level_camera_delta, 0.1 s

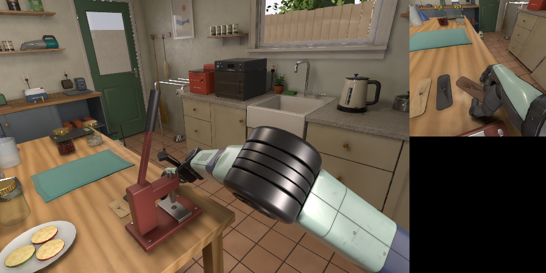R -191 486 669, -58 81 -12, -21 0 98, 29, tips 16 16 107, 16 78 108, 6 43 74, -10 40 66, -21 39 59. Camera 485, -2 38 92, 100 6 0

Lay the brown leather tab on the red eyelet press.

R498504498499500501493t501505500i501495500m500500500r500500499l500500500
